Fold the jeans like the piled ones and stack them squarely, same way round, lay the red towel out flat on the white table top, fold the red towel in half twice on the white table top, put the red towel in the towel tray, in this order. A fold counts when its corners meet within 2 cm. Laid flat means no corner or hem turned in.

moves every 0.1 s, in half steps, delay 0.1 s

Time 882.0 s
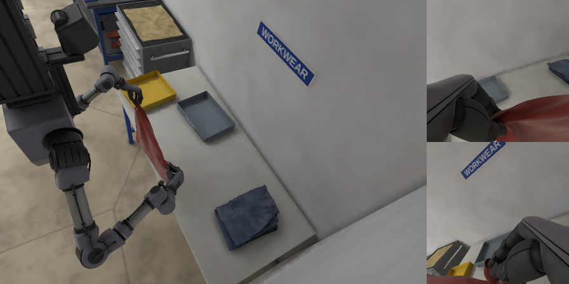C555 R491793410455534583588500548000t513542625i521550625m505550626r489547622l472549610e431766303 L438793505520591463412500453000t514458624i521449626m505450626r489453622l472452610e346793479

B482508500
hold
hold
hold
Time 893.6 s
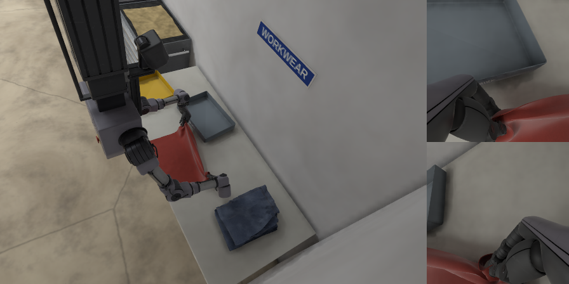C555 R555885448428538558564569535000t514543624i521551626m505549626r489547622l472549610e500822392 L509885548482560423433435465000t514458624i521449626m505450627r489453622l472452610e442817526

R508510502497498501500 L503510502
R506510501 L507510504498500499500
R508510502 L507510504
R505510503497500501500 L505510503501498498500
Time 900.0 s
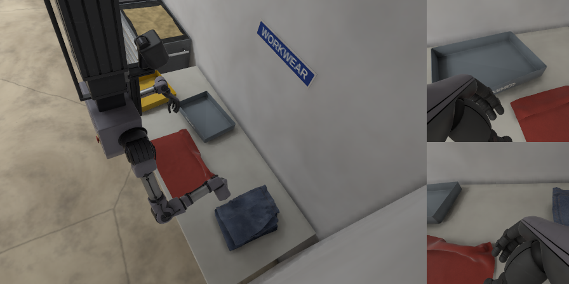C555 R559864429448574543583532546033t515523624i523571625m505570625r487571622l467571609e489818363 L488866562498583444416468456032t515477625i523429625m505429625r487429621l467428610e402822531

R502518524494492471500t500504500m500496500r501494500l501495500 L520516486523508488500t500495500i500505500m500505500r500504500l501505500
R502518524494492469500t500504500i500496500m500496500r501494500l501496500 L521516487524508486500t500495500i500505500m500505500r500504500l501505500
R501518523494492469500m500496500r501494500l501496500 L521516487524508486500i500505500m500505500r500504500l501505500
R502518524494492471500t500504500i500496500m500495500r501494500l501496500 L521516484523508488500t500495500i500505500m500505500r500504500l501506500
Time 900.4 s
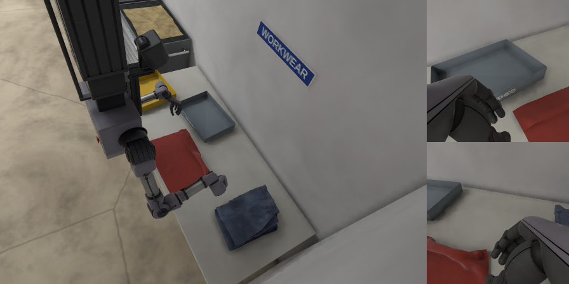C555 R561868434463585537586516549023t515528624i522567625m505565625r488563622l468565609e483823370 L493869559504591459411484457019t515470625i522436625m505436625r488434621l468435610e403826522

R504516525494492471500t500504500i500496500m500495500r500495500l501496500 L521516484523508488500t500495500i500505500m500505500r500504500l501506500
R502518524494492469500i500496500m500495500l501496500 L522516485524508486500t500495500i500505500m500505500r500504500
R501518523495492469500t500504500i500496500m500495500l501496500 L521516487524508486500t500496498i500503499m500501499r500505500
R501520523494492469500t500504500i500496500 L521518487523508488500t501486495i499508497m500504498
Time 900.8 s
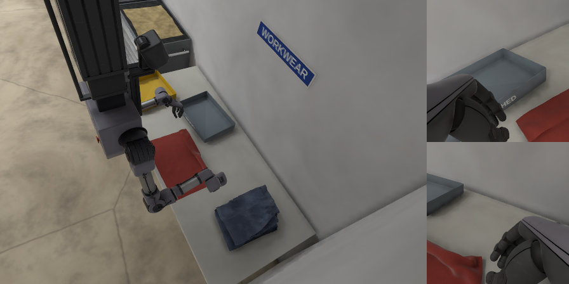C555 R562871439480593531584500554013t515533624i522562625m505559625r488557622l469560609e476827378 L498873557510596474408499461007t515464625i521442625m505442625r488440621l470442610e405828513

R503518523494492471500t500504500i500496500 L521516487523508488500t500497499i500501500m500501500r500501500
R503520523494492471500t500503499i500499500 L521516487524508486500t501492498i500504499m500503500r500501500
R503520523494494471500t501512496i500494498m500497499 L520516486523508488500t502485494i499509497m500504499
R502520524495492469500t500499500i500500501m500501500 L520518486523508488500t502482492i499511496m500505498
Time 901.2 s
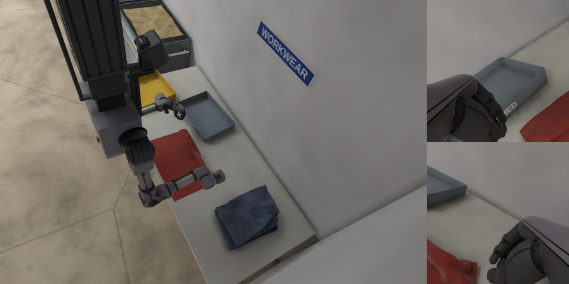C555 R563875443498596526579485559005t515537624i521557625m505556625r488556622l470557609e470829385 L502876555519598490407514467000t515457622i521445625m505444625r488443621l470443610e406830504

R502520524494492471500t500505498i500497499m500499499 L521518487521508487500t500508503i500498501m500498501
R502524524496494475500t501510496i500494497m500497498 L521522487519506488500t500509503
R503530527496494479500t502515494i499492496m500495498 L524526486518504489500
R508542530498496487500t502511496m500497499 L529540486
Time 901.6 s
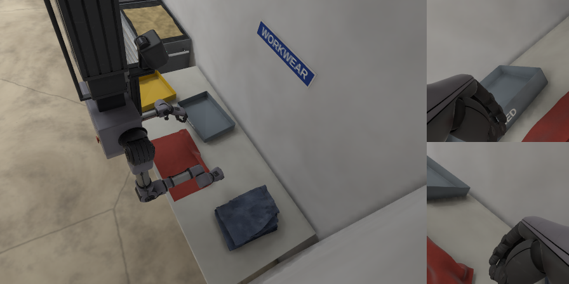C555 R565880448517596523572472564000t515544622i521554624m505554624r488556622l470557609e465830392 L507880553527596503407527476000t515459623i521445625m505445625r488443621l470443610e408830498

R513550533t502510496 L531550486504502498500
R514554536501500498500 L534554485
R512552532t500492503i500503501m500503501 L529552485
R507534520t500494502m500502501 L518534489
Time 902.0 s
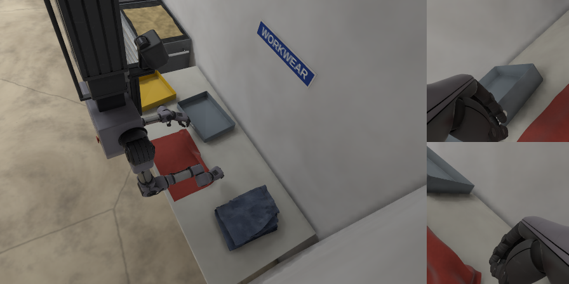C555 R567890455522595522569469566000t515546621i521554624m505553624r488556622l470557609e468830400 L513890550530595508407531479003t515462624i521444625m505444625r488443621l470443610e414830495

Rt501501500i500499500m500500501
Rt501510496i500495498m500497499
hold
Rt499493502i500501501m500502500
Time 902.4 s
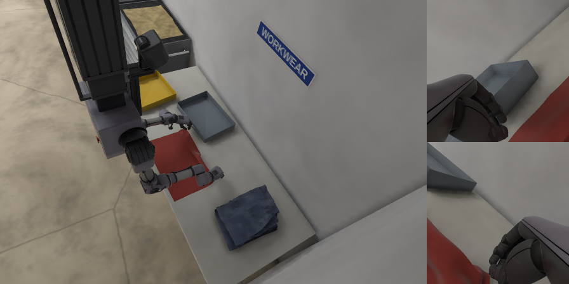C555 R568894457522595522568469566000t516544622i521555624m505554625r488556622l470557609e470830403 L516894548530595507407531479003t515462624i521444625m505444625r488443621l470443610e417830495

R500504500m500503501 L500504500
R498510499 L500510500
R498512499 L500512500
R501512498 L500512500
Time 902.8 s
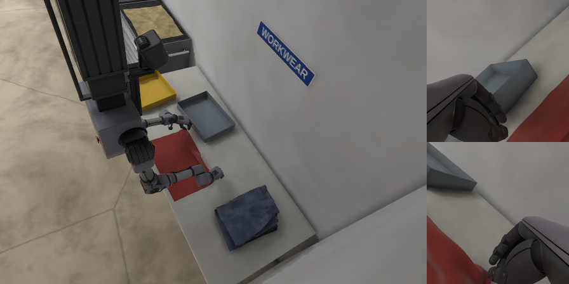C555 R568895457522595522569469566003t515538624i521556625m505556625r488556622l470557609e470830403 L515895548530595507407531479003t515462624i521444625m505444625r488443621l470443610e418830495

R501512498 L500510500
R500512500 L500512500
R498512499 L500512500
R498512499 L500510500
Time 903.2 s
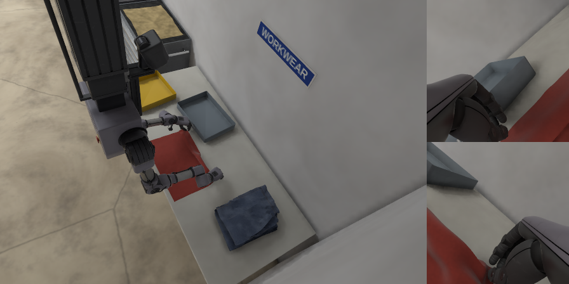C555 R568898457522595522568469566003t515538624i521556625m505556625r488556622l470557609e471830403 L515898548530595507407531479003t515462624i521444625m505444625r488443621l470443610e418830496

R498512499 L500510500
L500508500
hold
hold
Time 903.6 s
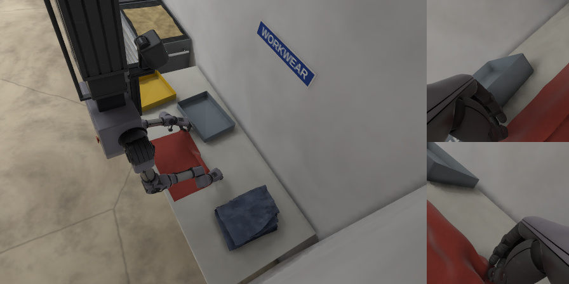C555 R568900457522595522568469566003t515538624i521556625m505556625r488556622l470557609e472830403 L515900548530595507407531479003t515462624i521444625m505444625r488443621l470443610e419830497

R500502500
L499502502
R501502498 L497504501
R501504498 L497504501
R501506498 L498504499
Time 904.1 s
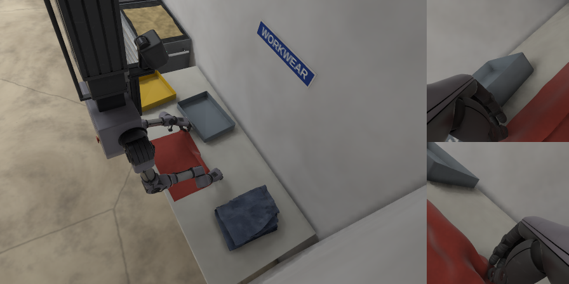C555 R568900457522595522569469566003t515538624i521556625m505556625r488556622l470557609e472830403 L515900548530595508407531479003t515462624i521444625m505444625r488443621l470443610e419830497

R500504500 L500506500
R500504500
R500504500 L502504501
R500506500 L500504500
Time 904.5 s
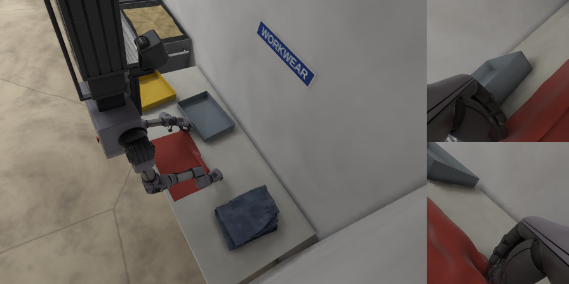C555 R568901457522595522569469566003t515538624i521556625m505556625r488556622l470557609e472829403 L515901548530595507407531479003t515462624i521444625m505444625r488443621l470443610e419830497

R500506500t500500501 L500506500
Rt500498501 L498506499
Rt500502500i500498500m500499500r500496500l501497500 L498506499
Rt501506498i500495499m500497500r501494500l501494500
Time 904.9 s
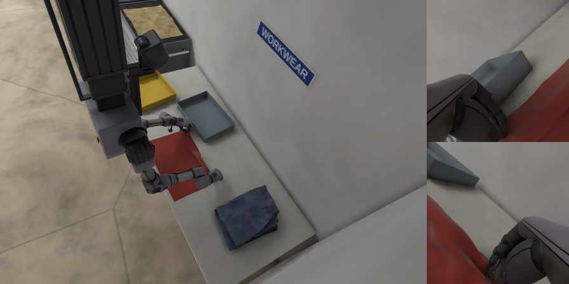C555 R568901457522595522568469566001t515540624i521556625m505556625r488556622l470557609e473829403 L515902548530595508407531479002t515461624i521444625m505444625r488443621l470443610e419829497

Rt501504499i500496499 Lt500502501
Rr500496499l501496500 Lt500503501
Rt500499501
R501502498t500498501i500499500 L501506498t500504501
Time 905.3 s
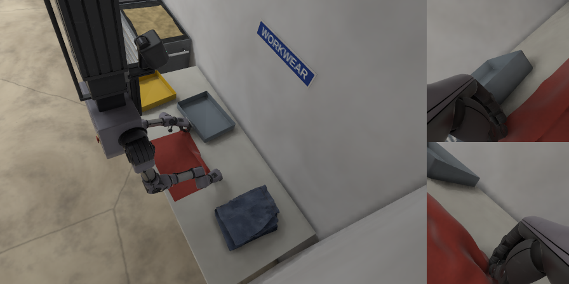C555 R568902457522595522568469566000t515543623i521554625m505553625r489550622l471551609e473829403 L515902548530595508407531479001t515460624i521444625m505444625r488443621l470443610e419829497

R507502495r500499500l500499500 L503506502
R511504493 L507504504
R514504492l500499500 L509504505t499505502
R512504491t499497501i500499500 L509504505
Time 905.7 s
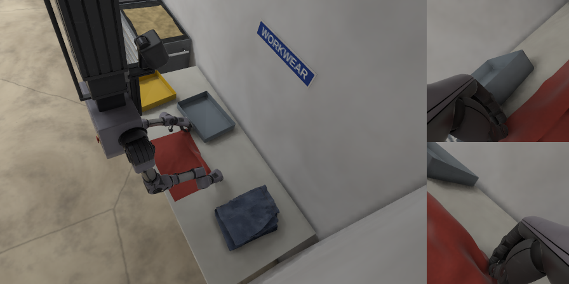C555 R570902456522595522569469566000t516543623i521554625m505553625r489549621l471550609e474829403 L516902549530595508407531479002t516461624i521444625m505444625r488443621l470443610e420829498

R512504491 L507506504
R510504490 L506506506
R509504492 L506506506
R511504493500502500500r500499500 L507504504t498505500
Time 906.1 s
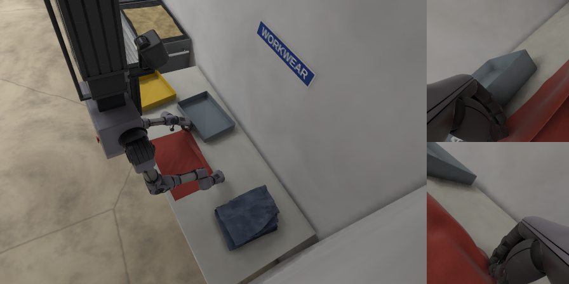C555 R572902455522595522569468566000t516543623i521554626m505553625r489548621l471550609e477829402 L518901551530595508407531479002t516462625i521444625m505444625r488443621l470443610e422829499

R512504491 L507504504
R512504491 L509504505
R512504491 L509504505
R511504493 L507504504499500502500
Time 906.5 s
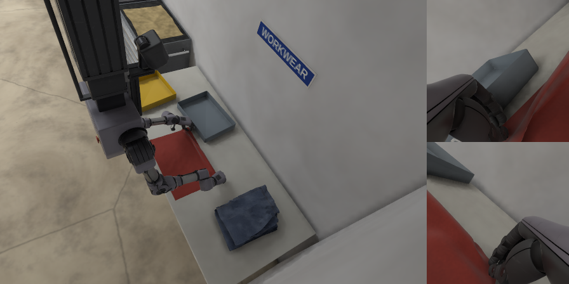C555 R575902453523595522569468565000t516543623i521554626m505553625r489548621l471550609e479828401 L520901552530595508407531479004t515464624i521444625m505444625r488444621l470443610e424829501

L503504502
Lt499502501
Lr500499501
hold
L500502500t499502501
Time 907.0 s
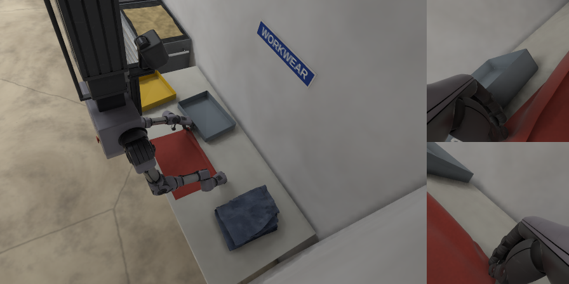C555 R576902453522595522569468565000t516543623i521554626m505553625r489548621l471550609e480828401 L520901552529595507407530478004t515463624i521444625m505444625r488444622l470443610e425828501

L498492499
L497480498
L497472498501500498500t500500499
L498472496t501498499
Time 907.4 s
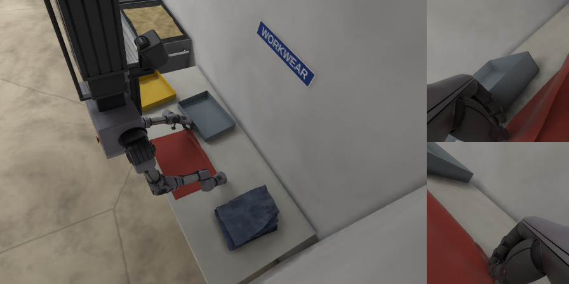C555 R576902453522595522569468565000t516543623i521554626m505553625r489548621l471550609e480828401 L520898552529595507407530478005t514465625i521444625m505444625r488443622l470443610e424829501

L499484497
Lr500500499
L500500500
hold
L498500499499500502500t500502500i500498500m500498500r500498500l500498500
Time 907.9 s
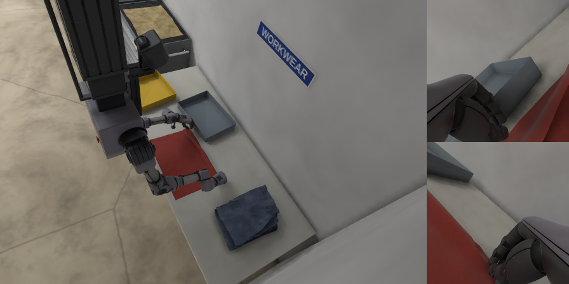C555 R576902453522595522569468565000t516543623i521554626m505553625r489548621l471550609e480828401 L520896552530595508407531478004t515463624i521444625m505444625r488443621l470443610e422829499

L495500497499496506500t500505500i501494500m500494500r500495500l499495500
L494498494497494510500t500508500i501491500m500491500r499492500l499494500
L493498492495492513500t500510500i501490500m500490500r499490500l499493500
L492498491495490513500t500511500i501489500m500489500r499490500l498492500
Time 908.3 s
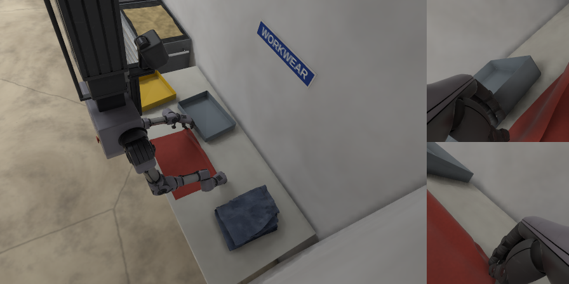C555 R576902453523595522569468565000t516543623i521554626m505553625r489548621l471550609e480828401 L519895551524597506406524475020t515470624i522435625m505435625r488435621l468436610e423829497

L492498491495490513500t500512500i501489500m500489500r499489500l498491500
L491498492497490514500t500512500i501489500m500489500r499489500l498488500
L491498495496490516500t500511500i501490500m500490500r499489500l498489500
L492498493494490515500l498491500
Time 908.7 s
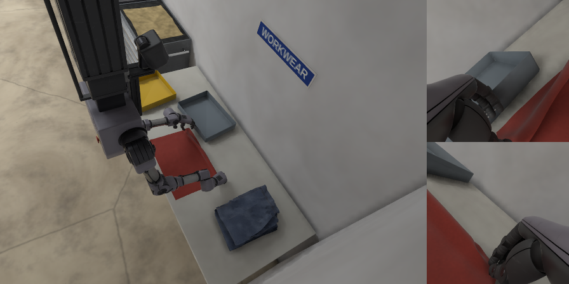C555 R576902453523595522569468565000t515543623i521554626m505553625r489548621l471550609e480828401 L517895549515599505407516468045t515483624i523423625m505423625r487423621l466425610e424829495

L492498493495490513500
L492498493497490514500
L492498491497492514500
L492498493495492513500
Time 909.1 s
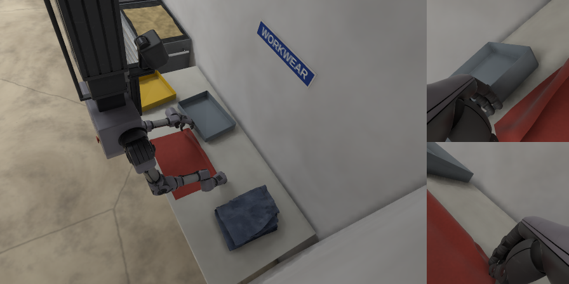C555 R576902453523595522569468565000t516543623i521554626m505553625r489548621l471550609e480828401 L515895548504600502408505461055t515488624i524418625m505418625r486418621l465418610e426828493

L493498496
L498500499
hold
L500500500
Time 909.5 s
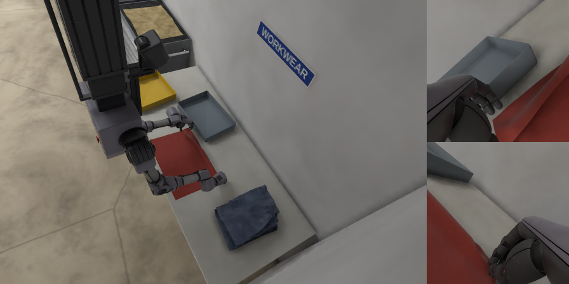C555 R576902453523595522569468565000t515543623i521554626m505553625r489548621l471550609e480828401 L513894547500600500409500458055t515488624i524418625m505418625r486418621l465418610e427828492

hold
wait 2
L500506500
L499510502
L497512501
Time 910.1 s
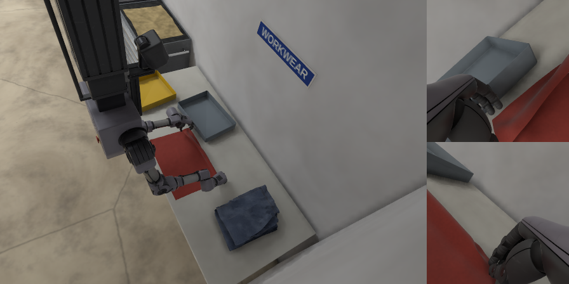C555 R576902453523595522569468565000t516543623i521554626m505553625r489548621l471550609e480828401 L514895547500600500409500458055t515488624i524418625m505418625r486418621l465418610e428828492

L497512501501498498500
L497512501
L497512501501500498500
L497510501
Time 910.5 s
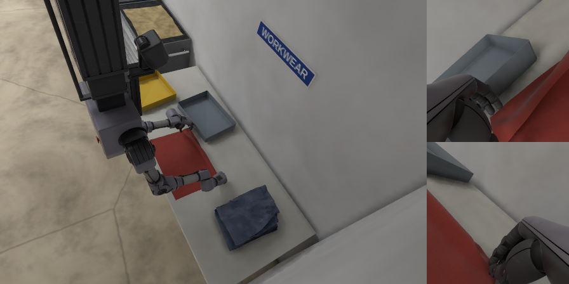C555 R576902453523595522569468565000t515543623i521554626m505553625r489548621l471550609e480828401 L513898547501600501409501458055t515488624i524418625m505418625r486418621l465418610e427828492

L497512501
L499512502501500498500
L499510502
L498508499
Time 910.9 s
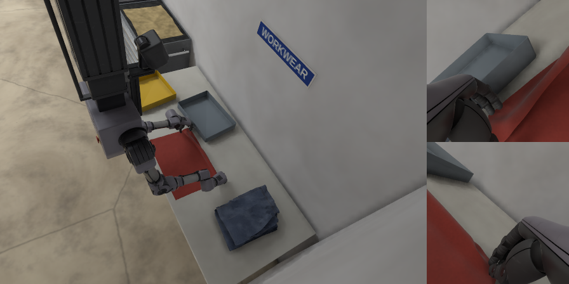C555 R576902453523595522569468565000t515543623i521554626m505553625r489548621l471550609e480828401 L513900548502600501409502458055t515488624i524418625m505418625r486418621l465418610e427828493

hold
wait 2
L500502500
L499506502
L499510502
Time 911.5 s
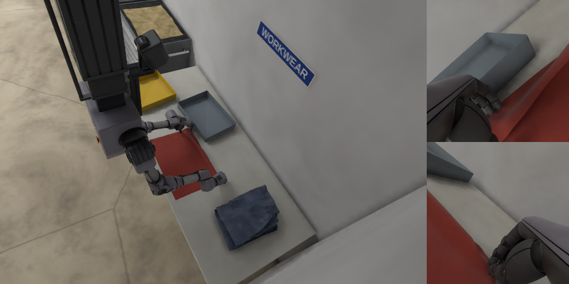C555 R576902453523595522569468565000t515543623i521554626m505553625r489548621l471550609e480828401 L513901548502600501409502458055t515488624i524418625m505418625r486418621l465418610e427828493

L500510500
L500508500
L498508499
hold
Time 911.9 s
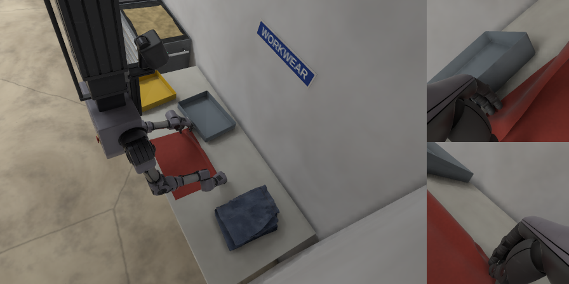C555 R576902453523595522569468565000t515543623i521554626m505553625r489548621l471550609e480828401 L513902548502600501409502458056t515489624i524418625m505418625r486418621l465418610e428828494

hold
Lt500498500
L497508498
Lt501497500
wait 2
Lt500500501i500497500m500497500r500497500l499497500
L493508496501500498500t500504501i501493500m500494500r499494500l499496500
L490508494t500509501i501491500m500491500r499491500l498492499
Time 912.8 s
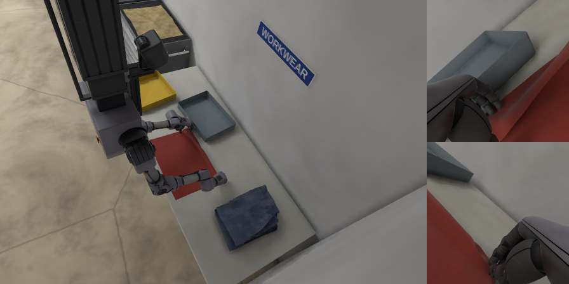C555 R576902453523595522569468565000t515543623i521554626m505553625r489548621l471550609e480828401 L513902548501600501409502458058t515490624i524417625m505416625r486416621l464416610e428828494

L485508489t500515500i501490500m500489500r499490500l498491498
L484508488t501519498i501490500m500489500r499490500l498490496
L484510491t501517497i501492500m500492500r499492500
L486508492501500498500t501512497
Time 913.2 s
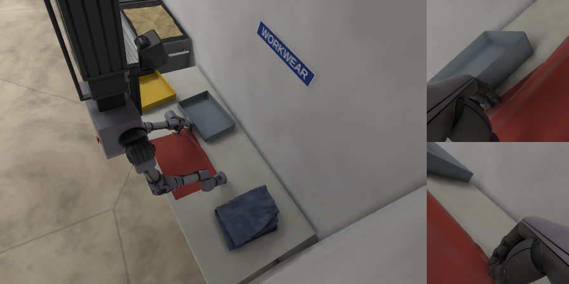C555 R576902453523595522569468565000t515543623i521554626m505553625r489548621l471550609e480828401 L511902547501600501409502458087t515505624i525403625m505403625r485404621l462407607e426828493

L488506493
L488506493t500502500m500499500
L493508496t500499501
L495508497t500497501
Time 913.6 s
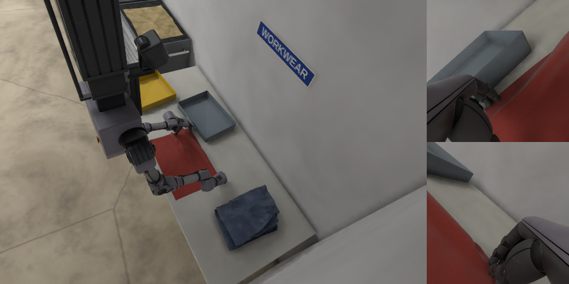C555 R576902453523595522569468565000t515543623i521554626m505553625r489548621l471550609e480828401 L510902546502600502409503458096t515514622i525400625m505400625r485401621l462406607e424829491

Lt500495502
Lt500491503i500505501m500503500r500502500l500498499
Lt500474505i499514501m500509500r500505500l500501500
Lt500465505i499518501m500512500r501508500l501503501
Lt501465504i499515501
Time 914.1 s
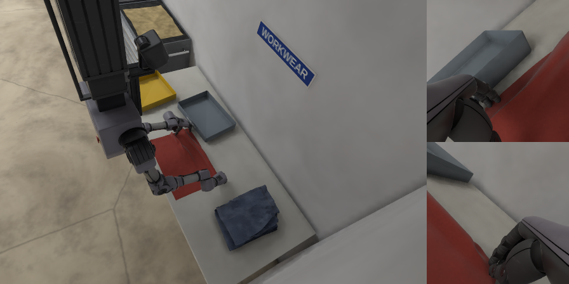C555 R576902453523595522569468565000t515543623i521554626m505553625r489548621l471550609e480828401 L509902546502600502409502458091t515511624i525406626m505403625r485403621l462408608e424829491

Lt501477501i500507499m500506500r501506500l500502501
Lt502489499i500501499r501506500l500502500
Lt502490498i500503499m500506500r501507500l501503500
Lt502491498r501507500l501505500
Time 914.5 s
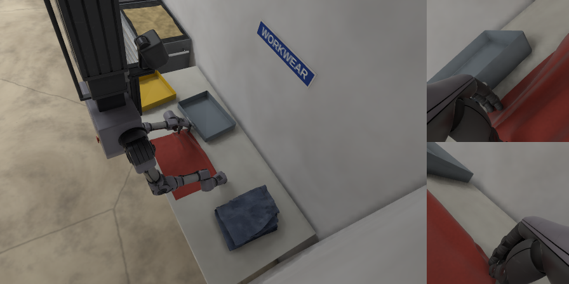C555 R576902453523595522569468565000t515543623i521554626m505553625r489548621l471550609e480828401 L509902546501600502409501458058t513489627i523420626m505413625r485411621l464413610e425829491

Lt502495499i500502500r501506500l501505500
Lt502496499i500502499m500504500r501508500l501507500
Li500503499m500506500r501509500l502508500
Lt502498500r501508500l501507500
